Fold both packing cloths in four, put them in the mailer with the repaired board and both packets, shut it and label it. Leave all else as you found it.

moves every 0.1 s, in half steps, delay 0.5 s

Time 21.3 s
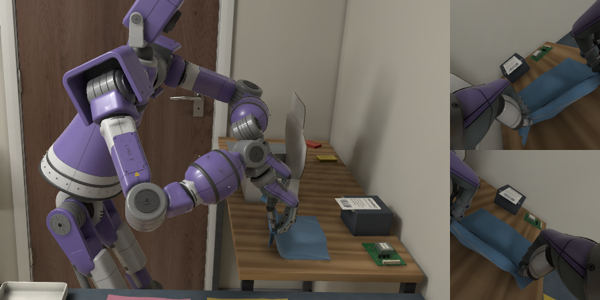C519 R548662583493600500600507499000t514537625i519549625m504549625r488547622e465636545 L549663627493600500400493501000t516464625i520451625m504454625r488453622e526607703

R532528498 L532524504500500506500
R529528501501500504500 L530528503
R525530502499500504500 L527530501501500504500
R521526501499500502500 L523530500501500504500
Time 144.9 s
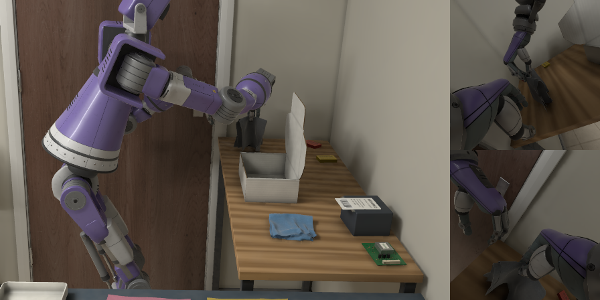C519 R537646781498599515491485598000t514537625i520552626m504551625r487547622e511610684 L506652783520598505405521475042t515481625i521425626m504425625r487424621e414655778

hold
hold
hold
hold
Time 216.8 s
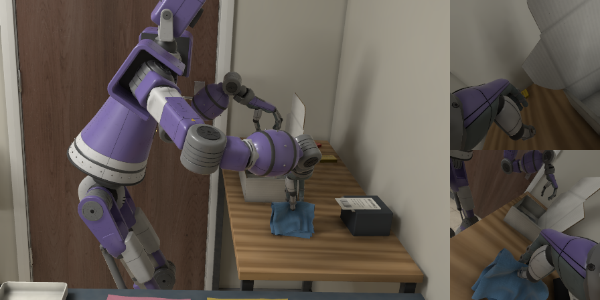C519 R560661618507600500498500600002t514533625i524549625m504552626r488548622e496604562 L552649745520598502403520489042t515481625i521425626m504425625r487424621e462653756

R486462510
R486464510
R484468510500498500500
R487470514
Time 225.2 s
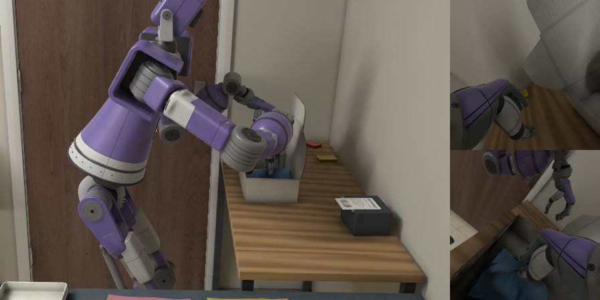C519 R549663684509600500491500600002t515533625i524549625m504551626r488548622e522614593 L552649745520598502403520489042t515481625i521425626m504425625r487424621e462653756

hold
hold
hold
R499500502t502519493i497491496m500495497r499502500
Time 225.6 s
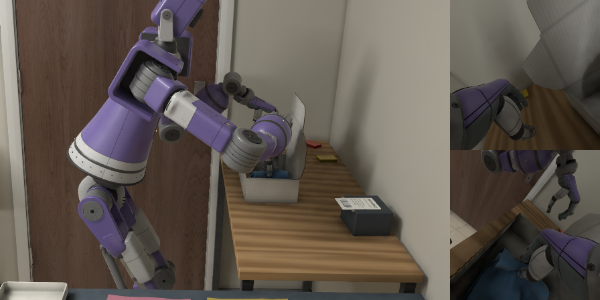C519 R549667688509600500491500600002t515533625i524549625m504551626r488548622e522616596 L552649745520598502403520489042t515481625i521425626m504425625r487424621e462653756

R495500505502500499500t501506497i498503500m500506499r500508500
R494498510504500501500t501491499i498519501m500515500r499526502
R495498512506500500500t500485500i500523500m500518500r500524500
R497498513506500500500t500484500i498519499m500513499
R499496513508500500500t500492500i499511499m500510499r501506498
R499496513508500500500i499504500m500506500
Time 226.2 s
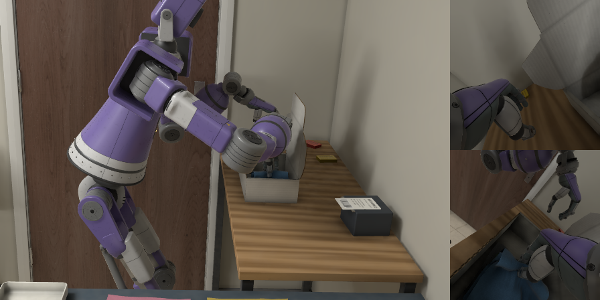C519 R549667689509600500491500600003t515533625i523549625m504552626r487548622e522617597 L552649745520598502403520489042t515481625i521425626m504425625r487424621e462653756

R499498511506500500500i500501500
R500500508504500501500r500501500
R502500506
hold
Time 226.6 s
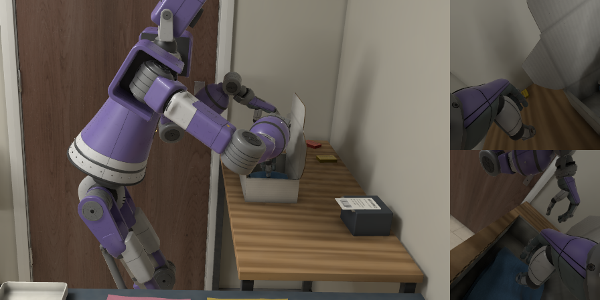C519 R548667691508600504491496600034t515521624i522571626m504569625r487573622e522618597 L552649745520598502403520489042t515481625i521425626m504425625r487424621e462653756

hold
hold
R498490501502500499500 L504502507t500505500i500495500m500495500r500495500
R496476501 L513502517501500502500t500511500i500490500m500490500r500489500
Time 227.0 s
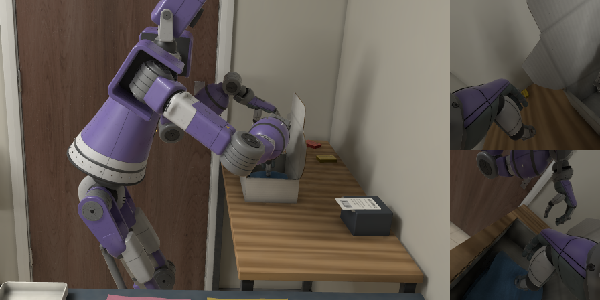C519 R548666693508599509491492599042t515518624i521575625m504575625r488575621e521619598 L552649745520598502403520489042t515481625i521425626m504425625r487424621e462653756

R498458499504500501500 L524502529t500515500i500485500m500485500r500485500
R497446495507500502500 L534504536501500504500t500517500i500484500m500483500r500484500
R495442483511500503500e496476470 L540504543499498504500t501517500i500483500m500483500r500485500
R494444469514498505500 L543504545499498504500t501515498i500488499m500485500r500487500
R496452460514498507500 L542502541i500493499
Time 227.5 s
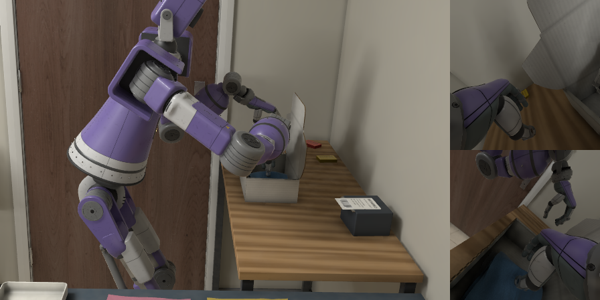C519 R548666694508599510491491599042t515518624i521575625m504575625r488576621e521619598 L552649746520598502403520489044t515482625i521423626m504424625r487423621e462653756

R497458457514498507500 L542502532501498502500i500496499r500494500
R500458452514498507500 L543504524501498504500
R503458450516498506500 L543504514499498504500
R505464447518498504500 L540506510
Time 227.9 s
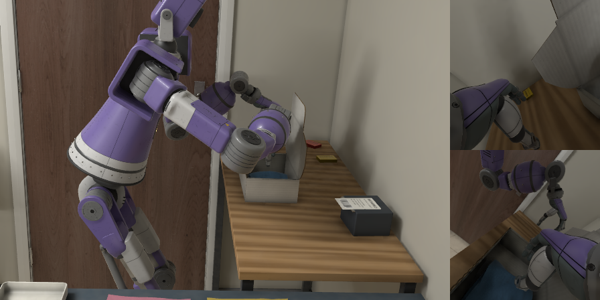C519 R547655693507599515492486599042t515518624i521575625m504575625r488576621e521615594 L559650753518598502402518488085t515503625i521402626m504403626r487403622e467651760

R504470445516498504500 L537506509501500502500
R504474443516496506500 L537508507501500504500
R505474441516496506500 L536510505
R508476442516498504500 L534512503499498502500
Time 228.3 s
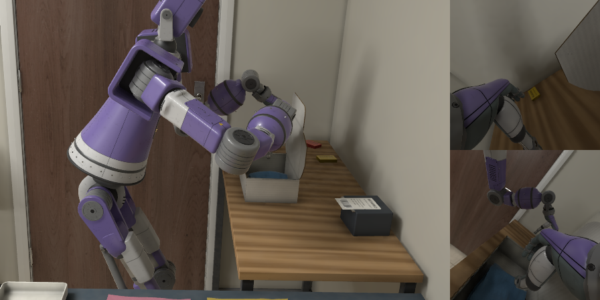C519 R546645684503597525491475596042t515518624i521575625m504575625r488576621e516613584 L568651760515599502402515487096t515512623i521394624m503394626r487393622e475648762

R510474444516498504500 L534512503499498502500
R510474446518498506500 L536512503499498504500
R512476449518496506500e478494481 L538512502
R513476449518496506500 L542512501501500504500
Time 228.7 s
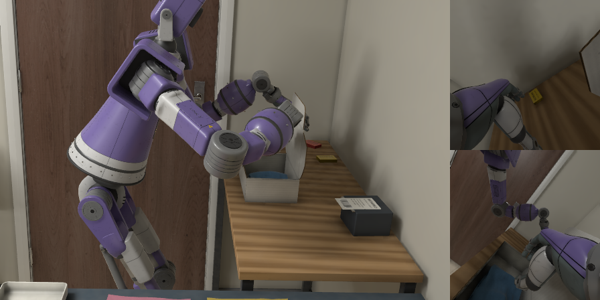C519 R547638672500593537490463592042t515518624i521575625m504575625r488576621e509612575 L576652762512599502402512487096t515512623i521394624m503394626r487393622e483645762

R516476450519498508500 L544512501501500504500
R518476452520502513500 L546514500499500504500
R520476459520506520500 L545514497
R520476466520508522500 L544514493499498502500
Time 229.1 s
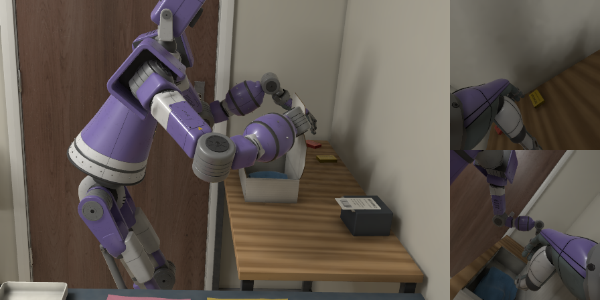C519 R548632661496587549490451587042t515518624i521575625m504575625r488576621e502613569 L584655763509600501401509486096t515512623i521394624m503394626r487393622e489643761

R523476469520508522500 L543512489
R526480473519508524500 L543512489501500502500
R532484479519508524500e507522517 L538518488501500504500
R536486488518508522500e513532527 L533522491501500504500
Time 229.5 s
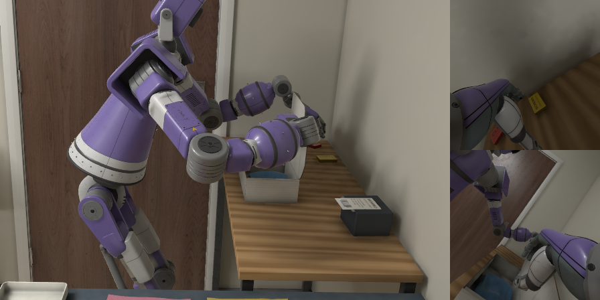C519 R551626650491579561493439579042t515518624i521575625m504575625r488576621e498612567 L593658763505600501401505486096t515512623i521394624m503394626r487393622e497640759

R541488499518508520500e519532534 L527526493499500502500
R542490510512506515500e527528540 L517526493499500502500
R538496517509504510500e528522542 L509524496
R529498517506502507500e523514533 L505520497
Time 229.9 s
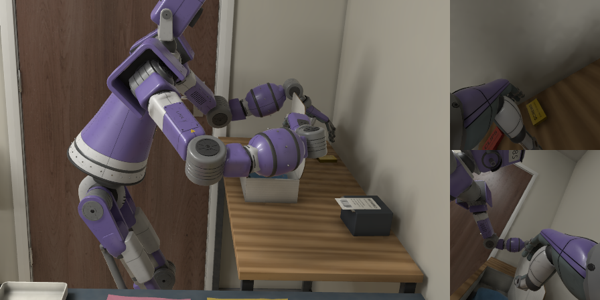C519 R556621644483567573508428568042t515518624i521575625m504575625r488576621e498614567 L602661761503600500401503485096t515512623i521394624m503394626r487393622e505636755

R520500513503502505500 L504514499500500500500
R510502508
hold
hold
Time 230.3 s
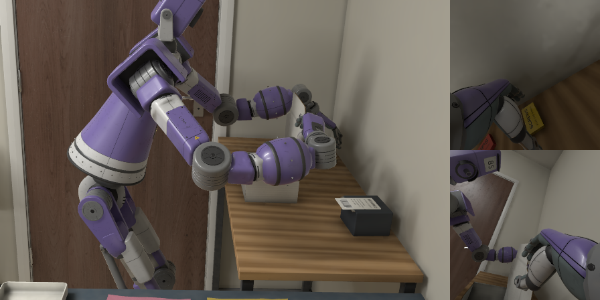C519 R564618643478554581522422558042t515518624i521575625m504575625r488576621e502620574 L608666759500600500401500485096t515512623i521394624m503394626r487393622e511633752

hold
hold
hold
hold
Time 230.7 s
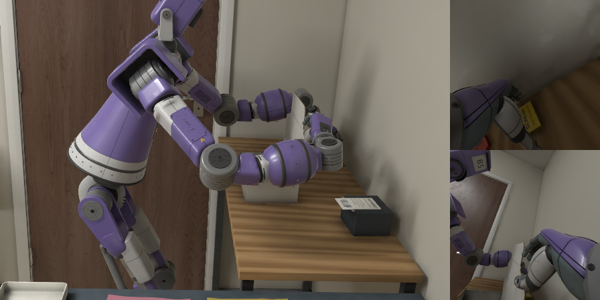C519 R568617646477550583526421555042t515518624i521575625m504575625r488576621e506622579 L608669759500600500401500485096t515512623i521394624m503394626r487393622e511632751

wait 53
L500504500
L500508500
L498512501
L498512501
L498510501
L500510500
L501512502
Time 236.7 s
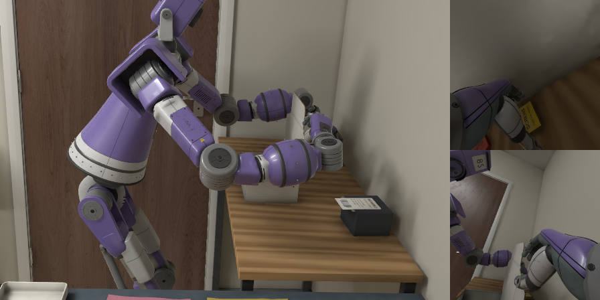C519 R568618646477551583526421555042t515518624i521575625m504575625r488576621e506622579 L608669759500600500401500485096t515512623i521394624m503394626r487393622e511633751

L501512502
L500512500
L500512500
L500512500
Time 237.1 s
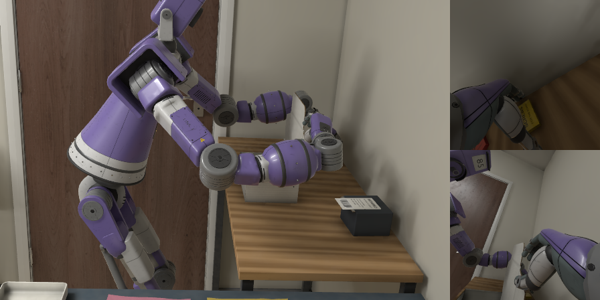C519 R568618646477551583526421555042t515518624i521575625m504575625r488576621e506622579 L608671759500600500401500485096t515512623i521394624m503394626r487393622e511633751

L500510500
L500512500
hold
L500504500
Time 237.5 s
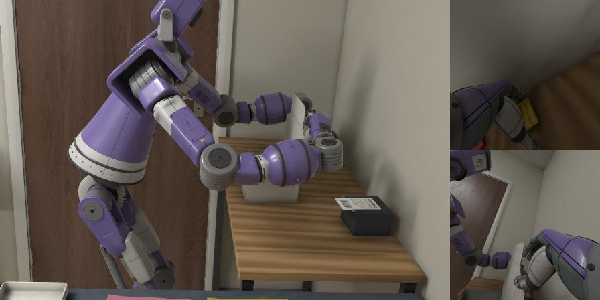C519 R568618646477551583526421555042t515518624i521575625m504575625r488576621e506622579 L608674759500600500401500485096t515512623i521394624m503394626r487393622e510634750

hold
hold
hold
hold
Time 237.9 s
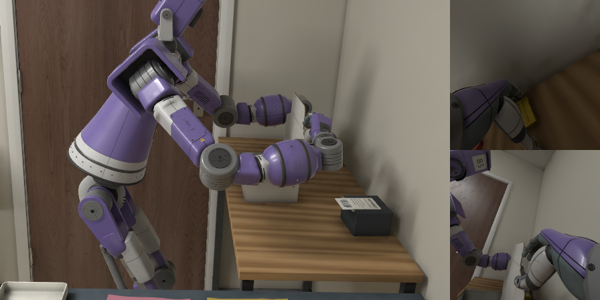C519 R568618646477551583526421555042t515518624i521575625m504575625r488576621e506622579 L608676759500600500401500485096t515512623i521394624m503394626r487393622e510634750

Lt500498501i500501500r500501500
Lt500490501i500505501m501505499r500505500
Li500506501
Li500508501m500505500r500504500
Lt499495500i500506500m500506500r500504500
Lt499493500i500505500m500506500r500505500
Lt500493500i500505500m500505500r500505500
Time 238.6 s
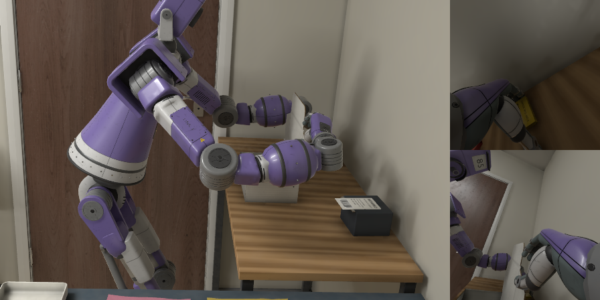C519 R568618646477551583526421555042t515518624i521575625m504575625r488576621e506622579 L608677759500600500401500485096t515511623i521395624m504394626r487394622e510634750

Lt500494500i500505500m500506500r500505500
Lt500493500i500505500m500506500r500505500
Lt500494500i500505500m500505500r500505500
Lt500499500i500501500m500505500r500505500
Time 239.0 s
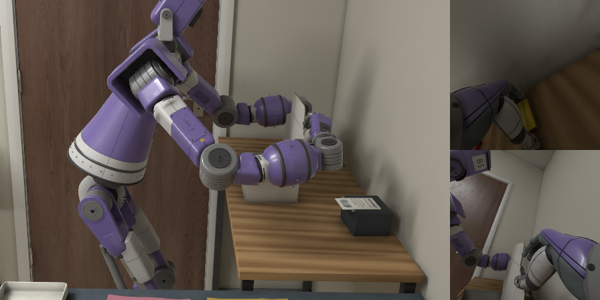C519 R568618646477551583526421555042t515518624i521575625m504575625r488576621e506622579 L608677759500600500401500485081t515500624i521405625m504402625r487400622e510634750

Lt500495500i500503500m500501500r500507500
Lt500487500i500506500m500502500
Lt501480499i500510500m500504500r500501500
Lr500501500
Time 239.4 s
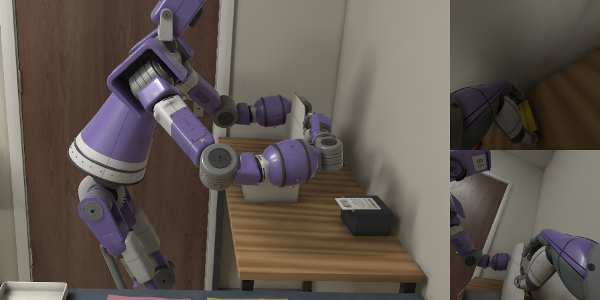C519 R568618646477551583526421555042t515518624i521575625m504575625r488576621e506622579 L608677759500600500401500485068t515493624i521410625m504409625r487407622e510634750

Lt500481498i500510500m500505500
L500492500m500506500
L498480499r501503500
L488466503
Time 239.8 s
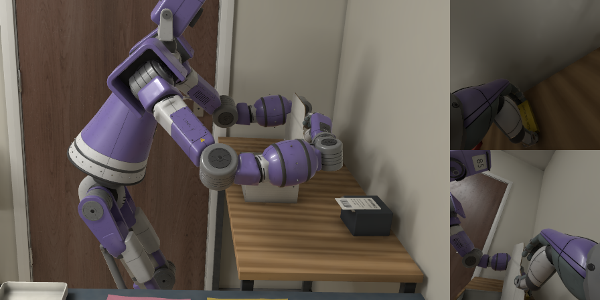C519 R568618646477551583526421555042t515518624i521575625m504575625r488576621e506622579 L608677759500600500401500485066t515492624i521412625m504410625r487411622e510634750

L477458506501502498500
R500500500 L462456514501506498500
L453464519499506498500
L449474520499506498500
L448478516499506498500
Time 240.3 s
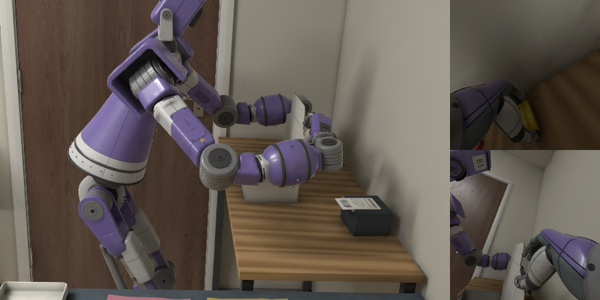C519 R568618646477551583526421555042t515518624i521575625m504575625r488576621e506622579 L608675759500600500401500485065t515491624i521412625m504410625r487410622e510634750

L445478510500506500500
L442478507500504500500
L440480501500504500500
L442482499500506500500
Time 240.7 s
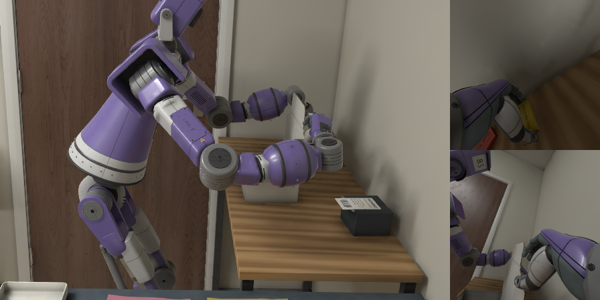C519 R568618646477551583526421555042t515518624i521575625m504575625r488576621e506622579 L601666762502600501401502488065t515491624i521412625m504411625r488410622e504637755

L443484496
L443484494499504502500
L442484492499506502500
L442486491
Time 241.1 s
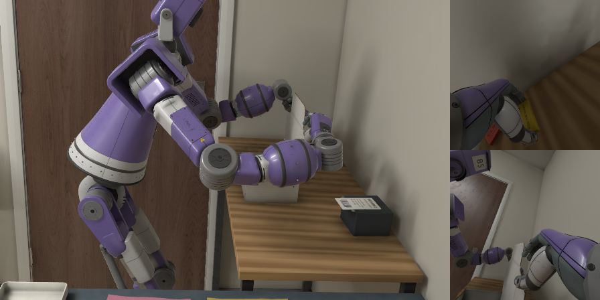C519 R568618646477551583526421555042t515518624i521575625m504575625r488576621e506622579 L589662764503600501400503492065t515491624i521412625m504411625r488410622e494640761

L439488487500504500500t499482498e455514503
L442490484500506500500
L443492480498506501500
L446492475499506502500
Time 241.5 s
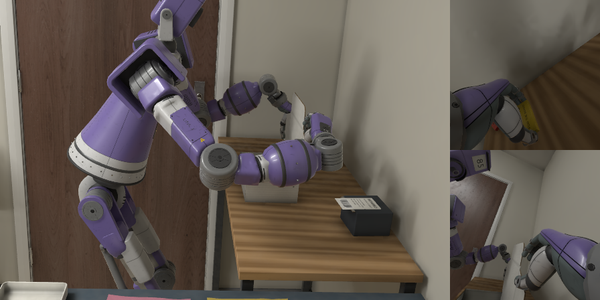C519 R568618646477551583526421555042t515518624i521575625m504575625r488576621e506622579 L577658764503600501400504495064t515491624i521412625m504411625r488410622e484643765

L448494468501506502500
L453494463501506502500
L460496457498506501500
L464496451498504501500
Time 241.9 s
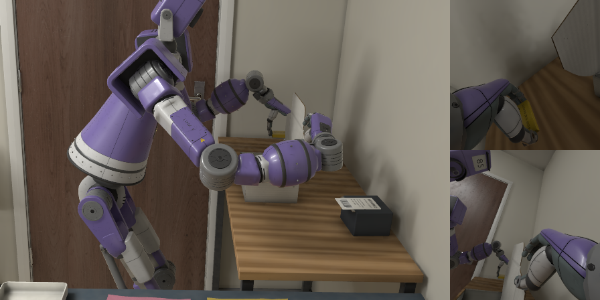C519 R568618646477551583526421555042t515518624i521575625m504575625r488576621e506622579 L564655761504600501400504499065t515491624i521412625m504410625r488410622e474646766

L468496448501504502500
L471498446501506502500
L478500446
L483498444498504501500
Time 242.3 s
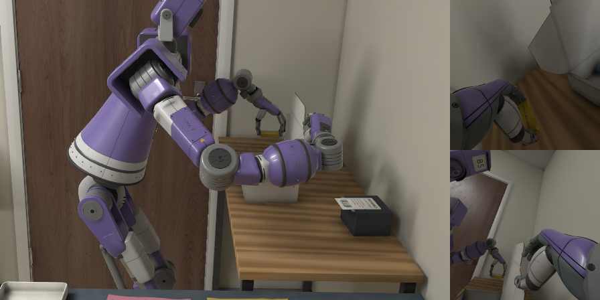C519 R568618646477551583526421555042t515518624i521575625m504575625r488576621e506622579 L553653755504600501400504503065t515491624i521412625m504410625r488410622e466647766

L492496440
L498498438500498500500e526516464
L502500437500494500500e529516459
L502500437500492500500
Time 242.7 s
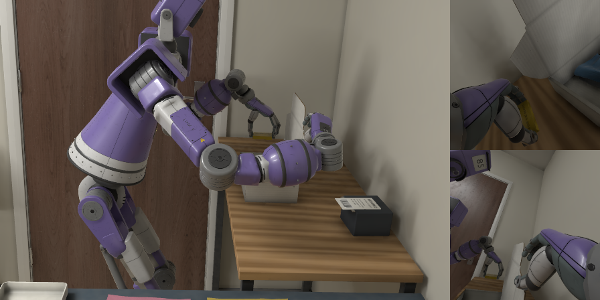C519 R568618646477551583526421555042t515518624i521575625m504575625r488576621e506622579 L546653744504600501400503507065t515491624i521412625m504410625r488410622e463649763

L503502439500492500500
L503504441498492501500
L505506441498492501500
L507508440500492500500
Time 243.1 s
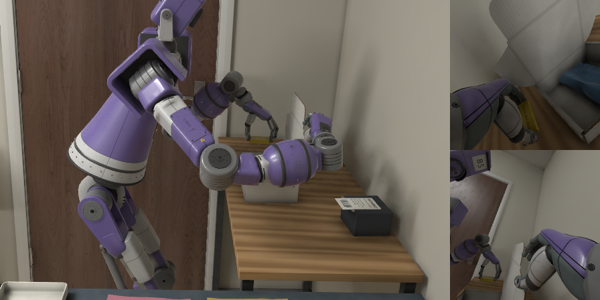C519 R568618646477551583526421555042t515518624i521575625m504575625r488576621e506622579 L543652731504600500400504508064t515491624i521412625m504410625r488410622e465652758

L508516442501490502500
L509526448501490502500
L508536461499492502500
L505540480499494504500
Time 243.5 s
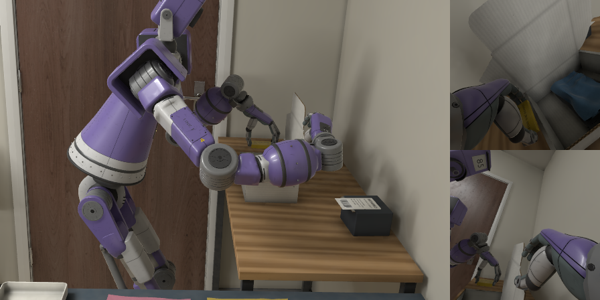C519 R568618646477551583526421555042t515518624i521575625m504575625r488576621e506622579 L544653718503600500400503501064t515491624i521412625m504410625r488410622e471655750

L502538493
L501528498
L502516499
hold
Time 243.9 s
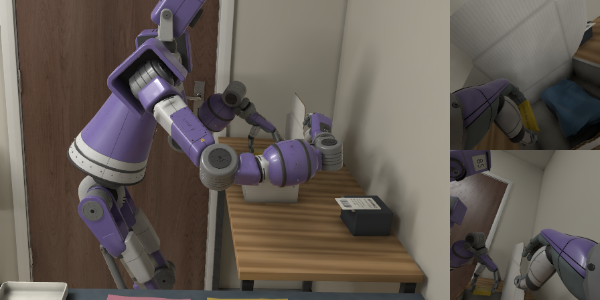C519 R568618646477551583526421555042t515518624i521575625m504575625r488576621e506622579 L545656706502600501400502494064t515491624i521412625m504410625r488410622e475657740

L501502502
hold
L500500500
L500502500
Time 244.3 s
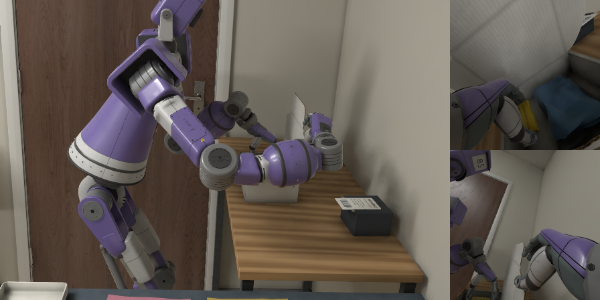C519 R568618646477551583526421555042t515518624i521575625m504575625r488576621e506622579 L546664703500600501400500491064t515491624i521412625m504410625r488410622e472658738

L501506498501500502500
L502510499
L502510499
L500512500
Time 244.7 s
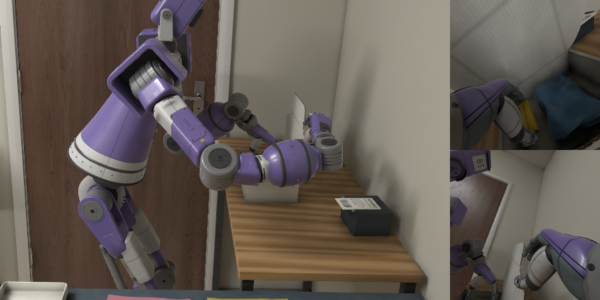C519 R568618646477551583526421555042t515518624i521575625m504575625r488576621e506622579 L546665704500600500400500492064t515491624i521412625m504410625r488410622e471658739

L502512499
L502512499
L502510499
L500510500
